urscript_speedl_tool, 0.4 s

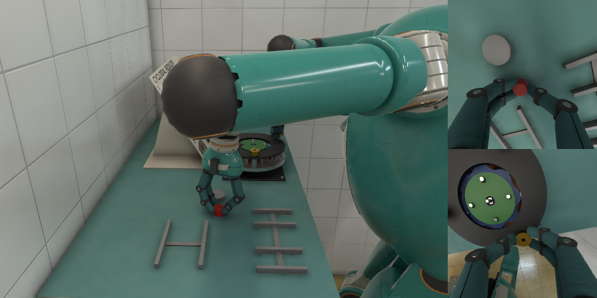R 150 359 957, 0 100 0, 19 0 98, 16, tips 0 -17 145, 12 15 146, -12 17 146. L -11 430 678, -6 100 4, 87 8 -49, 14, tips 0 15 145, 12 -17 146, -12 -16 147. Base. Camera 452, 0 39 92, 100 0 0

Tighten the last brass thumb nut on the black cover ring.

speedl(in_tool([-0.001, 0.001, 0.000, 0.00, 0.00, -0.54]), a=5) # right
rq_move(216) # right
set_thumb([0.000, -0.021, 0.005]) # right
set_index([0.000, 0.010, 0.002]) # right
set_middle([0.000, 0.016, 0.004]) # right
speedl(in_tool([0.000, 0.000, 0.000, 0.00, 0.00, 0.00]), a=5) # left
rq_move(255) # left
set_thumb([0.000, 0.000, 0.000]) # left
set_index([0.000, 0.000, 0.000]) # left
set_middle([0.000, 0.000, 0.000]) # left
set_base([0.000, 0.000, 0.000])
